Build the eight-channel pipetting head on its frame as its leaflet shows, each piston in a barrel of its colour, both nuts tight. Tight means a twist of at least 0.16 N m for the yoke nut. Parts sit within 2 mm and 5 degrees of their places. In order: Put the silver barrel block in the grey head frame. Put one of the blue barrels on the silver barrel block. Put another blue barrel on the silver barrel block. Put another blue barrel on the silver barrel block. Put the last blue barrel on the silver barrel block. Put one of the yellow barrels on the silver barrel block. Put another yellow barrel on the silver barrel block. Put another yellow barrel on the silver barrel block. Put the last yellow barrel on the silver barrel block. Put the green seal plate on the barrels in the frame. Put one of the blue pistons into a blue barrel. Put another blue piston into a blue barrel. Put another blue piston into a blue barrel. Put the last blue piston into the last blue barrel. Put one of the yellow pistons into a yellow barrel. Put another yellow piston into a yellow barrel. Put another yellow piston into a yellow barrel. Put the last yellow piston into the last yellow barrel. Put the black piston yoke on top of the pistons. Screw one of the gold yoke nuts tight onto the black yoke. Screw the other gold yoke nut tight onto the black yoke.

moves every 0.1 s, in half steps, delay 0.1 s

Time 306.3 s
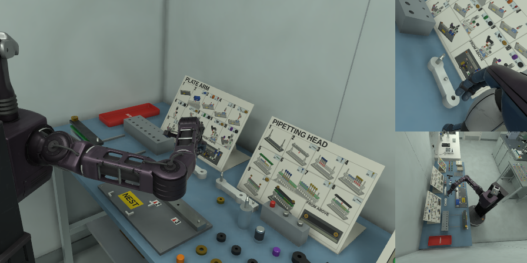C526 R505665529499600500524501597042t512512604i520566605m506567605r491534555l482533550e486626441

R570530447500464498500
R566528445500466498500
R561528442500466498500
R554528445500468498500
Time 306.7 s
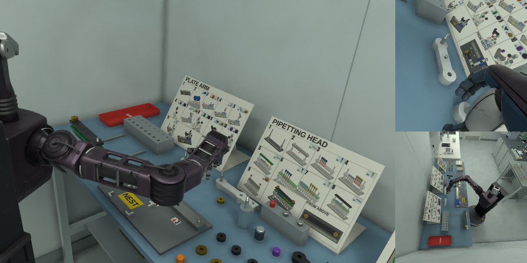C526 R518670520499600500503500600042t512512604i520566605m506567605r491534555l482533550e486627440

R543522452500472498500
R531516464500480498500
R517508480500488498500
R505502493
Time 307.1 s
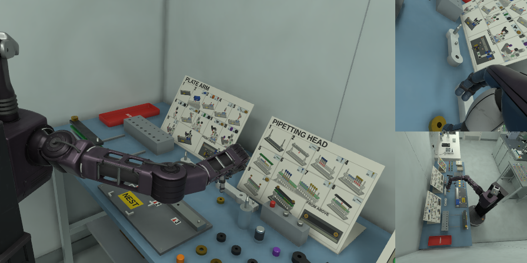C526 R528676509500600501483499598042t512512604i520566605m506567605r491534555l482533550e486626442

hold
hold
hold
R498516500498500500500
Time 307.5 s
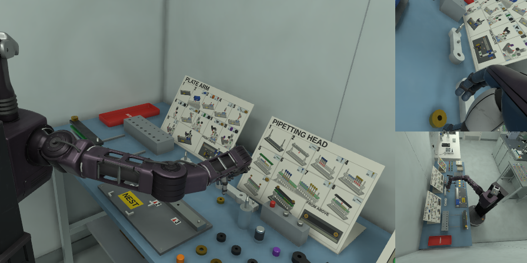C526 R529676509500600501481499598042t512512604i520566605m506567605r491534555l482533550e486626442

R498534502
R500546502
R500548502
R500544502
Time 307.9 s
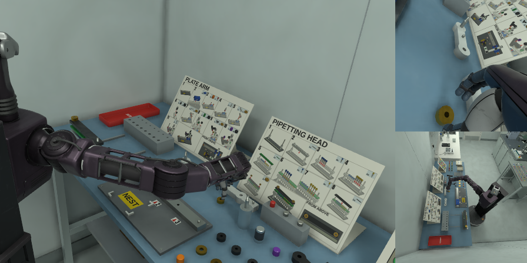C526 R529684509500600500481500598042t512512604i520566605m506567605r491534555l482533550e487626444

R498540502
R498524500
hold
hold
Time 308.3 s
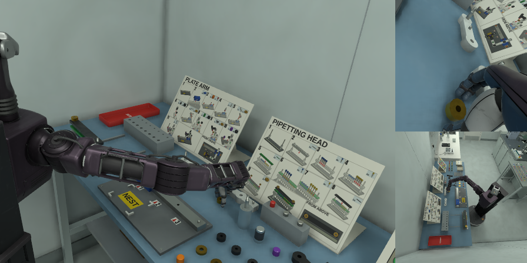C526 R529690509500600500481500598042t512512604i520566605m506567605r491534555l482533550e488625447

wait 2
Rt500504500i500495500m500495500
hold
Rt500504500i500495500m500495500
Rt500504500i500495500m500495500
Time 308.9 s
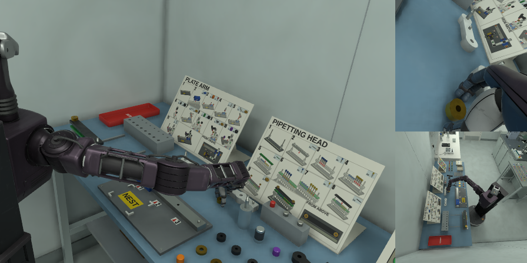C526 R529690509500600500481500598035t512515604i520562605m506562605r491534555l482533550e488625446

Ri500495500m500495500
Rt500504500i500495500m500495500
Rt500503500i500495500m500495500
Rt500504500i500494500m500495500
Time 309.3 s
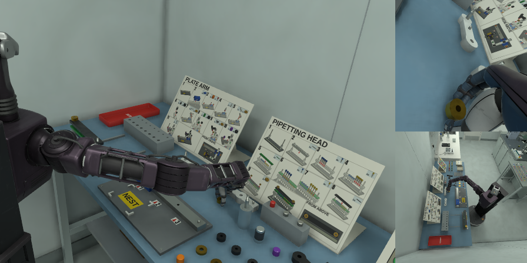C526 R529690509500600500481500598027t513518604i520557605m506558605r491534555l482533550e488625446

Rt500504500i500494500m500495500
Rt500501500i500499500m500499500
Rt501506499i500498499m500498499
Rt501511498i499496498m499497498r500500498l500500498
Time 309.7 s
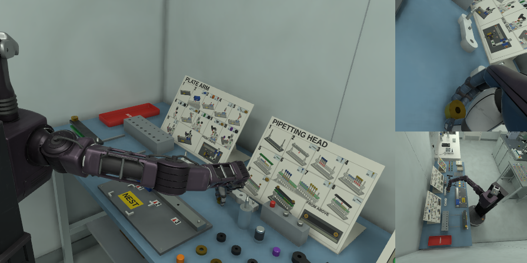C526 R529689509500600500481500598022t512519605i520554606m506554606r491534555l482533550e488625446

Rt501513497i499494498m499495498l501500498
Rr500500498
R496498501t501512497i499493498m500493498r500500498l501501498
R496490501r500500498
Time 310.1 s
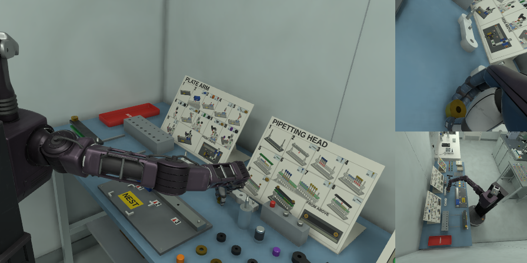C526 R529690509500600500481500598020t513521604i520554605m505554605r492534553l482533548e488625446

R498480500r500500498l500500498
R498470500
R496464499t500512497r500500498l500500498
R496474499
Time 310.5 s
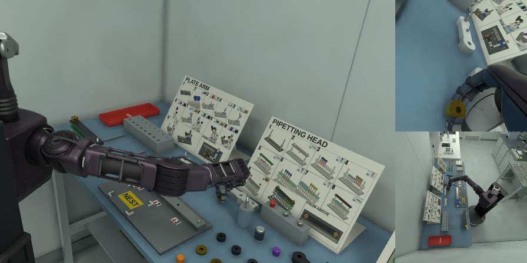C526 R529686509500600500481500598020t513521604i520553605m505554605r492534551l482533546e487625445

R498488500
Rr500501498l500501498
hold
hold
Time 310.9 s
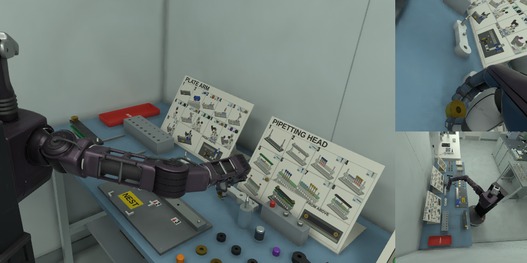C526 R529683509500600500481500598020t513521604i520553605m505554605r492534549l482534544e487626444

R493496505
R482484530500496500500r500501499l500501499
R460460571500488500500
R427436617500478500500
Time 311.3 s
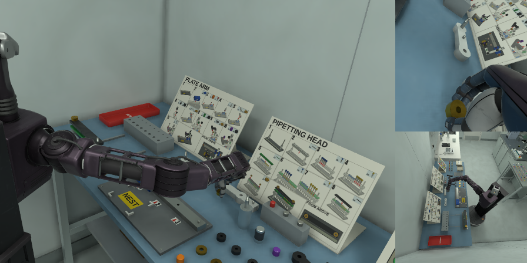C526 R527681513500600500480500598020t513521604i520553605m505554605r492535548l482535543e487625445

R385412655500468500500
R337396671500458500500
R286386670500450500500
R241388645500444500500
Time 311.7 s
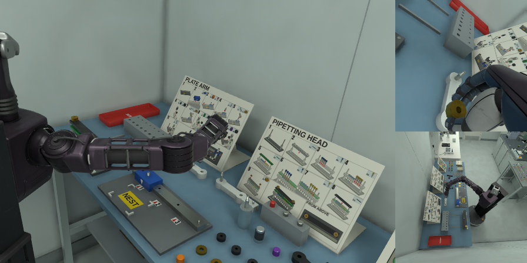C526 R502664544500600500457501590020t513521604i520553605m505554606r492536547l482535542e489617460

R202394607502440500500
R191412555502438502500
R211436502502442502500
R253458463502448502500
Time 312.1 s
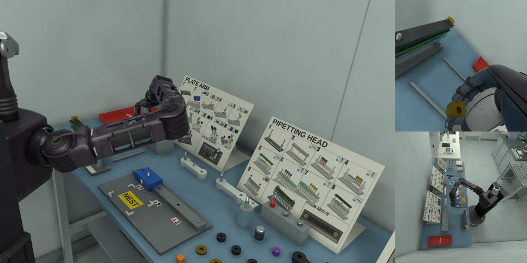C526 R444644563501600500424501565020t513521604i520553605m505554606r492536547l482535542e485604484

R312476447501458504500
R372488450499470504500
R426496465499482504500
R470498484
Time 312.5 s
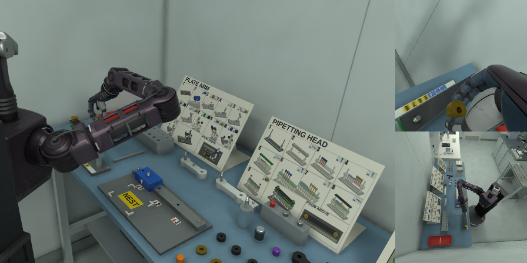C526 R410640554501600500410501543020t513521604i520552605m505554606r492536547l482535542e477597497

R493498495500498502500
R498498500
hold
hold
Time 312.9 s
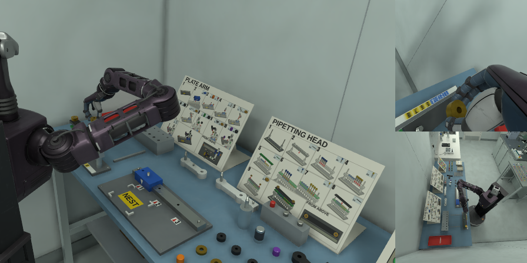C526 R408640553500600500409500541020t513521604i520552605m505554606r492536547l482535542e477597499

R506516489
R513532478
R518542474
R515538478
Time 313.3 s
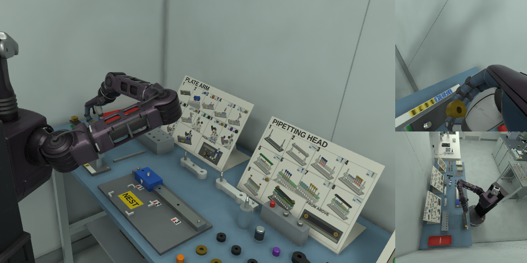C526 R410644550500600500409500541020t513521604i520552605m505554606r492536547l482535542e478599497

R508524485
R501510494
hold
Rt499512497i499495499m500493497
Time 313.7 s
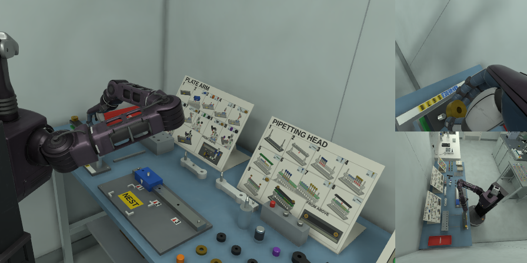C526 R412649548500600500409500541020t513521604i520552605m505554606r492536547l482535542e481602494

hold
R498506498
R496520497
R496532499
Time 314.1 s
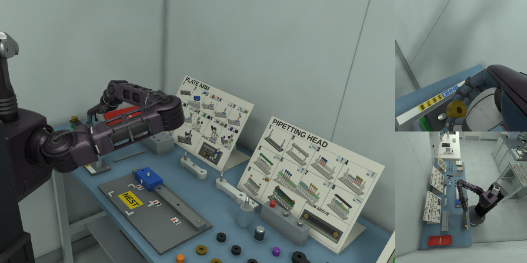C526 R412649548500600500409500541020t512521604i520552606m505554606r492536547l482535542e481602494

R498532500
R498522500
hold
hold
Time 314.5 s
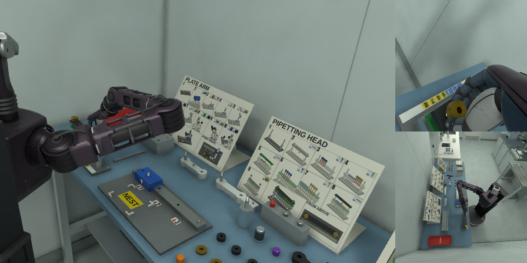C526 R411655548500600500409500541020t512521604i520552606m505554606r492536547l482535542e481605495

hold
R498506500
R498512500
R496512499
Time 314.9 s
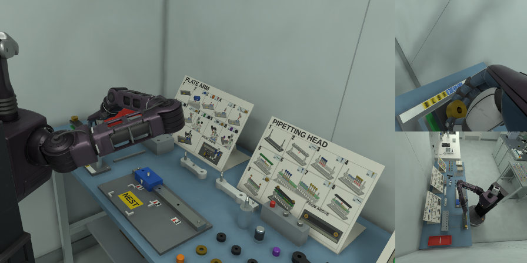C526 R411656548500600500409500541020t512521604i520552606m505554606r492536547l482535542e481605495

Rt501512497
R498502500
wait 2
R498502500500534498500e500474486
R498502500500570498500
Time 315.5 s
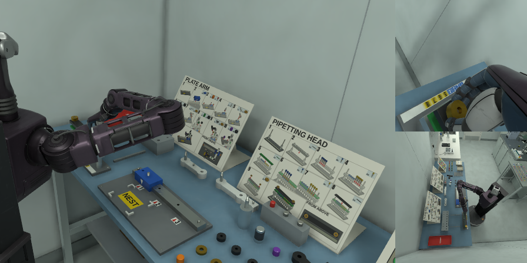C526 R411657548500600500409500541020t512520604i520552605m505554605r492536547l482535542e481606495

R498500500500588500500
R498502500500590500500e493482503
R498502500500592500500t503512498
R498502500500602500500
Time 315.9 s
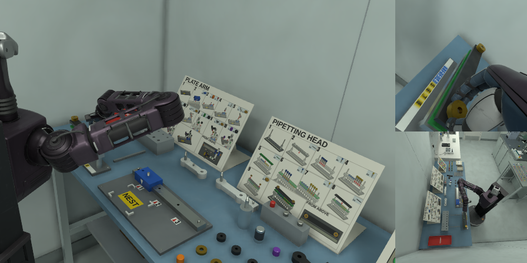C526 R411657548501600500449501586020t511521604i520552605m506555605r492536547l482535542e479599495

R498502498500606500500e449460561
R496502497500608500500e416420569
R494502497500608498500e380386566
R495502495500608498500e351376552
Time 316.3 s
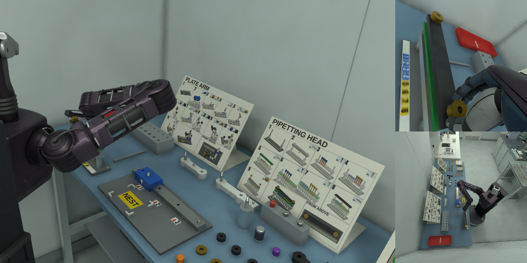C526 R411657548499600499510501599020t512522604i520553606m506555605r492536547l482535542e470591504

R497500495500612498500t504511497i499494498m500490496e335386535
R497500495500612498500m500491497e355426528
R497500495498610498500e375458525
R497502495498610500500e388472521
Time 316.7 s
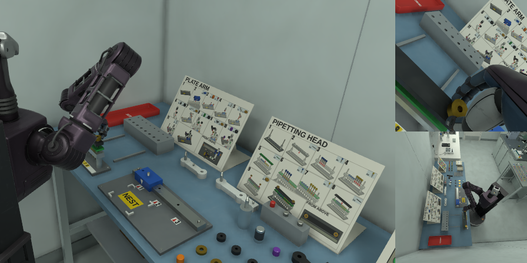C526 R412657548500600500576500565019t512523604i520554606m506556606r492536547l482535542e442570512

R494500497500610500500t502509498i499492498m499489496e406486519
R492500497500608500500
R492500497500608500500
R492502497498610500500e480524529
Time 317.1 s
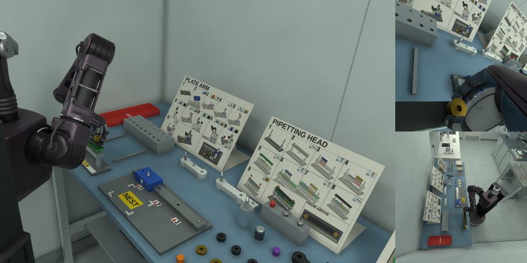C526 R412657548500600500600500496020t514523604i521554606m506556605r492536547l482535542e424567516

R492502497498596500500t499509497m499490496e471514518
R492500499500560500500e475504509
R492500499500522502500e488500502
R492500499500504502500
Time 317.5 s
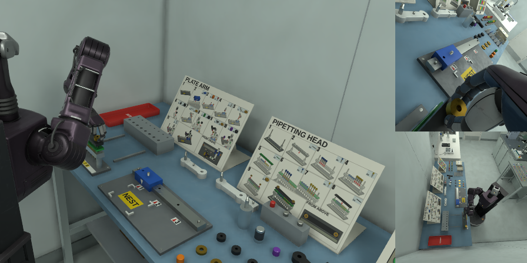C526 R412657548501600500579500438019t515522604i521554606m505555605r492536547l482535542e420570520

hold
Rt498509498i498493498m500492497
Rt499504499i499497499m500496499
Rt500499500i500501500m500501500
R492500499500496500500t500497500i500502500m500502500
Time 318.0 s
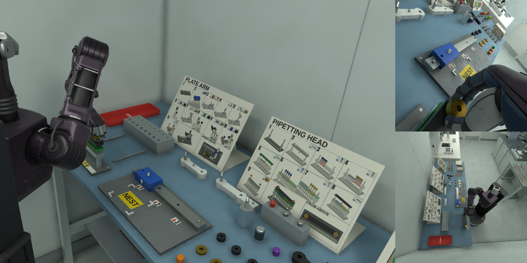C526 R412657548500600500578500437021t514522604i521555606m505556605r492536547l482535542e419570520

R496498499500492500500t500495500i500504500m500504500e508502499
R498498500500464500500t499492500i500510499m500507499r500499502l500499501e523502497
R500500500500424502500t499496501i499510499m500507500r500499503l500498504
R500500500500398502500i499506500m500504500l500499503
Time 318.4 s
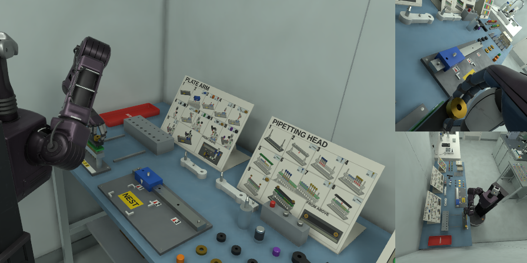C526 R412657548500600500587500451032t514516604i521562606m505561605r492535548l482535543e421570520

R498498498500390500500t499500500i499500500r500499505l501499505e509468467
R496498497500388498500t499500500
R496498497500388500500r500499504l500500502e549484469
R498500500500388500500l500500501e587506474
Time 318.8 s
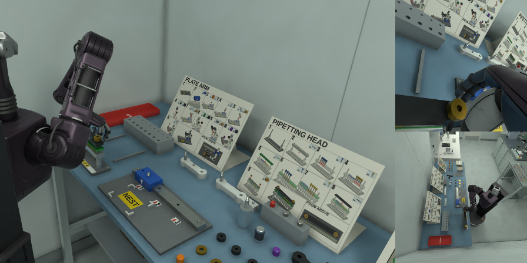C526 R412657548500600499597500525036t513515604i520564605m505564605r492534553l482533548e424565514

R500500500500390500500r500500502l500500501e613524474
R500500502502392500500
R498498500502390502500l500500501e627546457
R498500500500388502500e642570449
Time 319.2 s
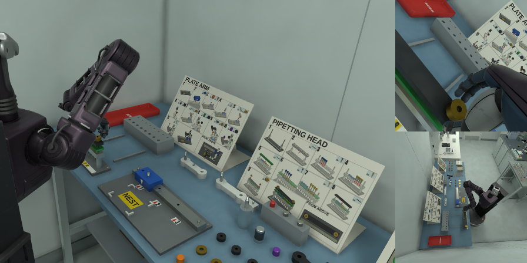C526 R412657548500600499551500586036t513515604i520564605m505564605r492534555l482533549e444568508

R500500500500390500500e639590443
R502500502502392500500l500499501e618594440
R500500500500396500500
R498500500500404500500
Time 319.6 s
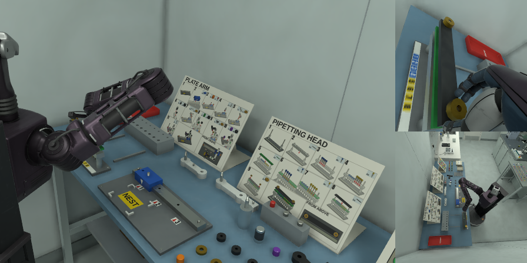C526 R412657548501600500477501597036t513515604i520564605m505564605r492534555l482533550e470583497

R498500502500414502500e528528476
R497498506502422502500e534558491
R499500504502418502500e535584507
R502500500500410500500
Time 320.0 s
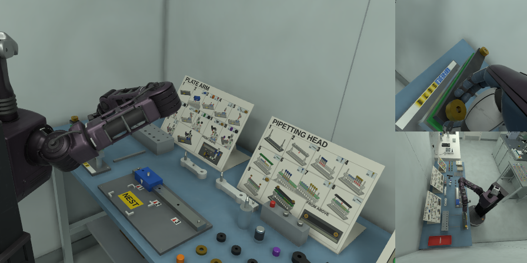C526 R412657548501600500426500567036t513515604i520564605m505564605r492534555l482532550e477591492

R500500500500402500500
R496500499500396500500
R494500499500388500500
R496500499500386500500e461528573
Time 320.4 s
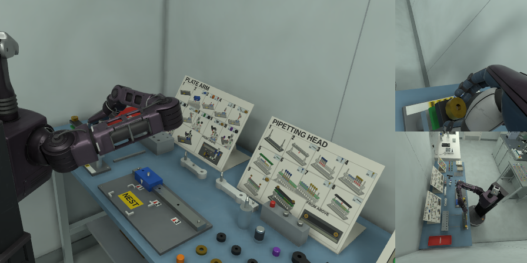C526 R412657548500600500400500505036t513515604i520564605m505564605r492534555l482532550e479605499

R496500499500388500500e447498575
R496500499500392500500e432452569
R496500499500404498500e415406557
R498498500500440498500e433418533
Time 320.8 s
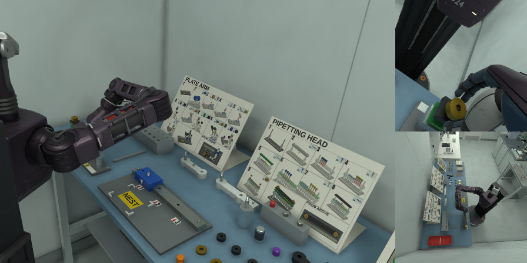C526 R412657548499600500424499435036t513515604i520564605m505564605r492534555l482532550e470605513

hold
hold
hold
hold
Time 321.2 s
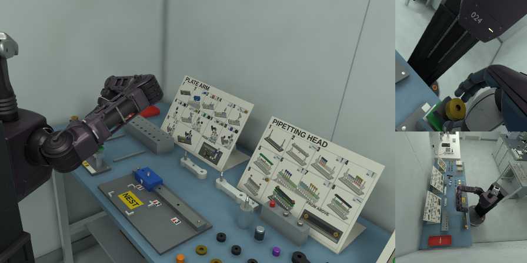C526 R412657548499600500437499423036t513515604i520564605m505564605r492534555l482532550e462595517

hold
hold
R496500497
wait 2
Rt500501500i500499500m500499500
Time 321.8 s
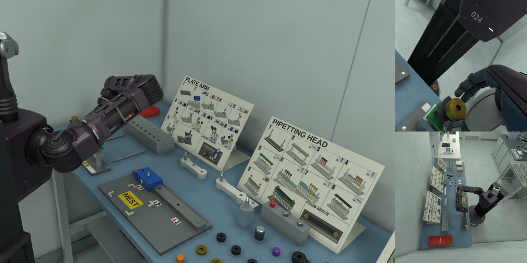C526 R412657548500600500436500423036t513515604i520564605m505564605r492534555l482532550e462595517

Rt500508500i500491500m500492500
R498500500500498500500t500505499i500497499m500497499r500500499l501500499
Rt500504500i500496500m500496500r499500500l501500500
R498500500500500500500t500504500i500495500m500495500
Rt500503500i500496500m500496500
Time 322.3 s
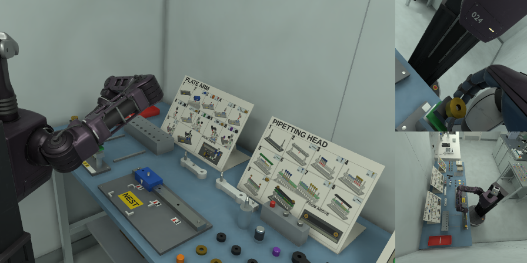C526 R412657548500600500437500422026t513520604i520559605m505559605r492534555l482532550e461595517

R498498498500508500500t500504500i500495500m500495500
R498498498500542498500t500503499i500498499m500499499r501500500e522490475
R498500500500582498500t501508498i499497499m500497499r501500498l500500498e550502448
R498500500502608500500t502513496i499495498m500495497e570524431
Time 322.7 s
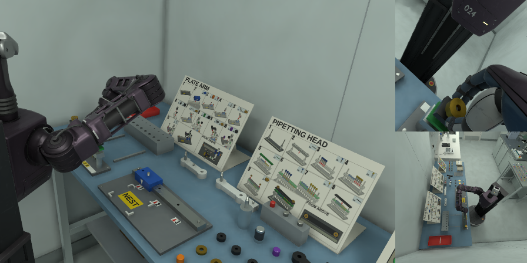C526 R412657548501600500424500435023t512521605i520556606m506557605r492534555l482532550e463595515

R498498500502614502500i499494499r500500497l501500498e569526423
R498498500500612502500t502513497i499493498m499494498l501500498e553508427
R496498499500612500500m499493498r500500498
R496498499500608500500i499492498r500500498l500500498
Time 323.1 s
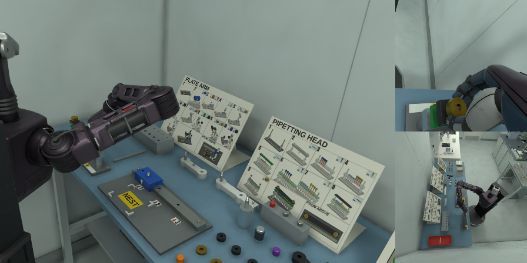C526 R412657548501600500402501518021t513523604i520556605m505556605r492534552l483532547e476596498

R496498499500604500500r500500498l500500498e464394457
R496498499500584502500
R498498500500564500500i499494498m500495498r500500498l500500498e435404487
R498498500500548500500e465454493
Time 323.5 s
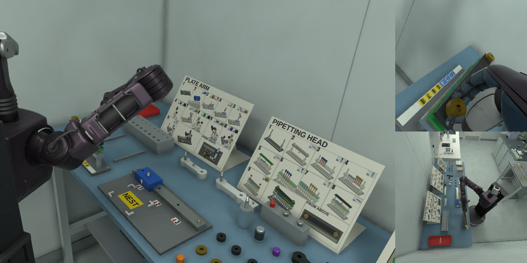C526 R412657548501600500425501567020t512522604i521555605m505556605r492534551l482533546e470580493

R496498499500546500500e494492497
R496498499500548500500r500501498l500501499e520524501
R496500499500568500500e538556515
R498498502500592500500e529562538
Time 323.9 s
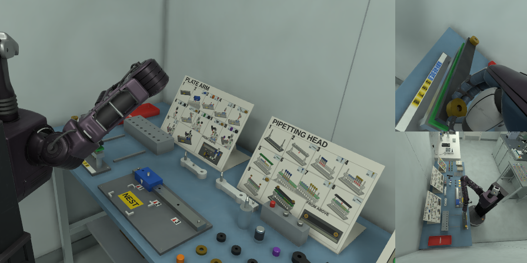C526 R412657548501600499451501587020t511523604i521555605m505556605r492534549l482533544e467576492

R498498502502610500500
R496498501502616500500t505512497i498493499m500493498r499501499l500501499e439484574
R496498501502614498500e401450571
R496498501500614498500e367426556
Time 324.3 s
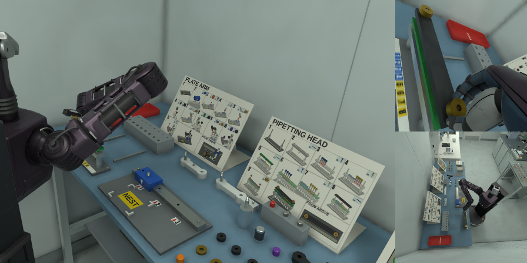C526 R412657548499600499523501597020t512523604i520556605m505556605r492535547l482534543e465581502

R496498501500614498500e355426542
R498498502500614498500e368448534
R498498500498616498500e389472531
R498498500498614500500e404486525
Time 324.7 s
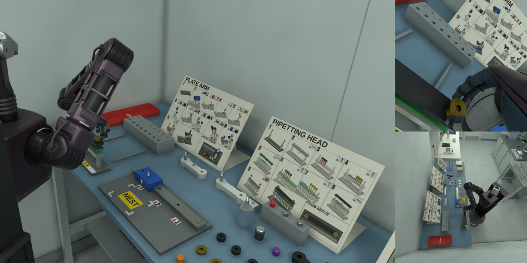C526 R412657548500600500585500553020t513523604i520556606m504556605r491535547l482534543e439568512

R496498501498614500500e422498523
R496498501500614500500t502514496m501495498r500501500l500501500
R496500501500614500500
R496500499498610500500e476520525
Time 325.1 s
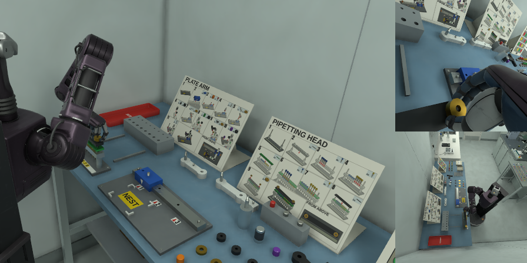C526 R412657548500600501597500477020t513523604i520555606m505556605r491536547l482535543e424567517

R496498499498578502500e476510513
R496498501498538502500
hold
hold
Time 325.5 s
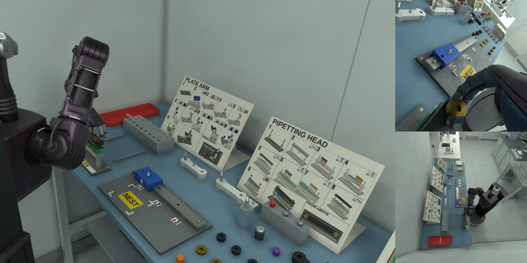C526 R412657548500600500578500437020t512523604i520555606m505556605r491536547l481535543e420570520

R496500499500496502500t503511497i499494498m500495498
R496500499500486502500t501505499i500498499m500498499e508500501
R496500499498450500500t500499500i500501500m500501500e519500497
R496500499498414500500t500497500i500503500m500503500
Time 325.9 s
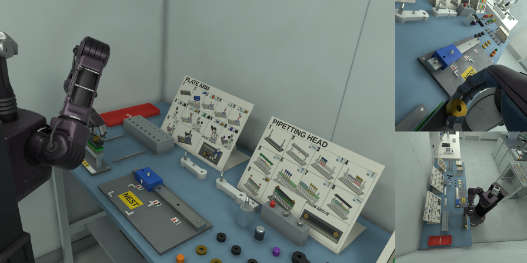C526 R412657548500600500582500443021t512522604i520556605m506557605r491536547l481535543e421570520

R496500499500392500500t499495500i500505500m500505500e508474473
R496498497500388500500t499493500i500508500m500508500r500498502l501498502
R497498495500388500500t500494500i500506500m500505500r500498503l500499502e537478467
R498500498500390500500t500497500m500502500r500498505l501498505
